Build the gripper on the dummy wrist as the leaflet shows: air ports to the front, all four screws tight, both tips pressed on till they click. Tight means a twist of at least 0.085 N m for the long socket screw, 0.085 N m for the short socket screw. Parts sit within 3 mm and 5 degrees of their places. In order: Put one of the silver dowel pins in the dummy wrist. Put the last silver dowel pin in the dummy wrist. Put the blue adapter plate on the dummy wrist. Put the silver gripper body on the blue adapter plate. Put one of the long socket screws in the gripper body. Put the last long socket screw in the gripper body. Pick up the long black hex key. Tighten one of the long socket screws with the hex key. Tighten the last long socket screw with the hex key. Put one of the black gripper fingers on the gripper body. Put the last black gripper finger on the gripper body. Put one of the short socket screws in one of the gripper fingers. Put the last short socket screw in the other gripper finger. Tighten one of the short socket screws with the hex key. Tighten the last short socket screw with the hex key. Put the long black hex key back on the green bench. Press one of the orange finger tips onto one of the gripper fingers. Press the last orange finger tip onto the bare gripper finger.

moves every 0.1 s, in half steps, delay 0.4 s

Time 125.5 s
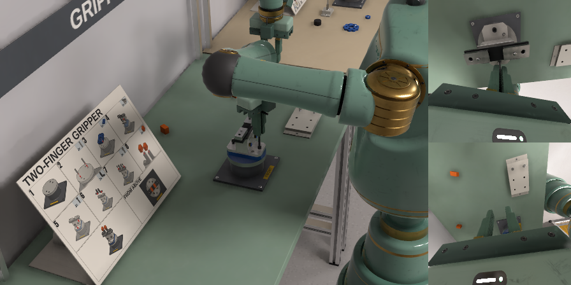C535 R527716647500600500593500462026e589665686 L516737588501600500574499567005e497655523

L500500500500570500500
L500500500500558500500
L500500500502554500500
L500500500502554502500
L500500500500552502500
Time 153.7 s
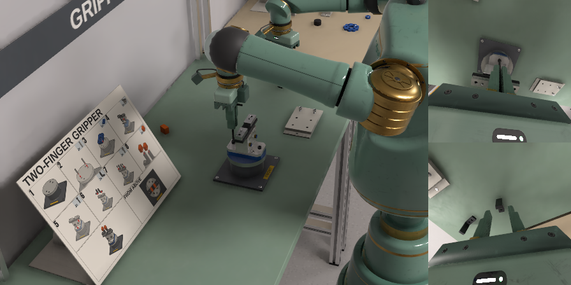C535 R536752699500600500421500562036e608690687 L499736595501600500538500593005e501647531

L502500500500604500500
L500500500500614500500
L500500500500618500500
L500500500500618500500
L500500498500616500500
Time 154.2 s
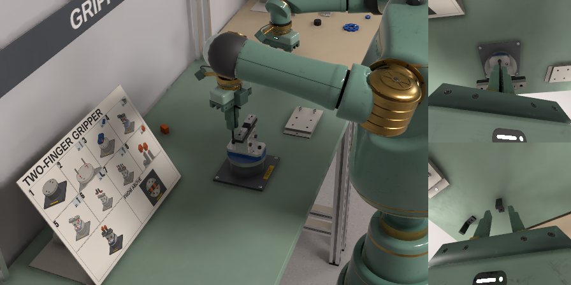C535 R536752699500600500421500562036e608691687 L499736595500600500573500569005e500650530

L500502498502616500500e495530491
L500502498502616500500
L500502500500618500500
L500500500500618502500
L500500500500618502500
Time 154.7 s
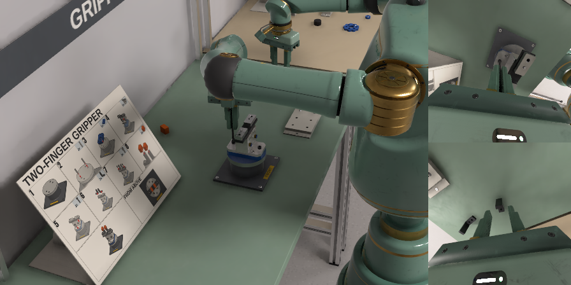C535 R536752699500600500421500562036e608690687 L499736595501600500594499466005e498660526

L500500500500616500500
L500500500500616500500
L500502498502616500500e501522496
L500502498502618500500
L500502500500618502500
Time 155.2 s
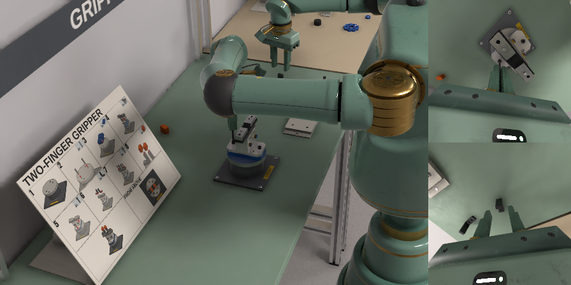C535 R536752699500600500421500562036e608691687 L499736595500600500510500401005e497668524

L500500500500616502500
L500500500500608500500
L500496500500564500500
L500490500500512500500
L500488498500472500500
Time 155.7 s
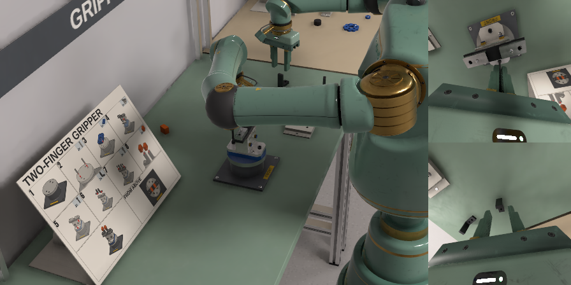C535 R536752699500600500421500562036e608691687 L499736596500600500415500447005e498675523

L500494498500444502500
L502498500500416502500
L502498500500394500500
L502498500500384500500
L500498500500382500500
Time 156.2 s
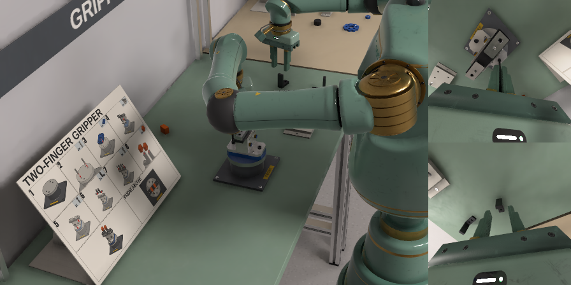C535 R536752699500600500421500562036e608691687 L499735595501600500401501484005e498677523

L500498500500384500500
L502498498500384500500
L502498498500384500500
L500498500500384500500e501464506
L500498500500382500500
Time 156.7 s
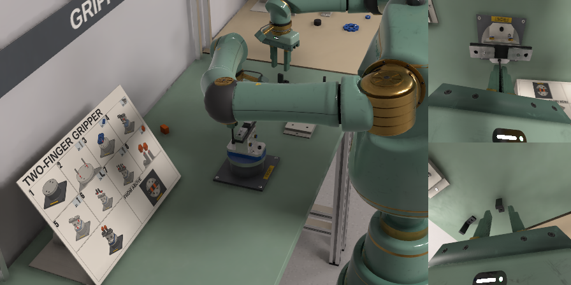C535 R536752699500600500421500562036e608691687 L499735596500600500457500410005e497670524

L502498500500382500500
L502498500500384500500
L502498498500384500500
L500498498500384500500e507462509
L500498500500384500500
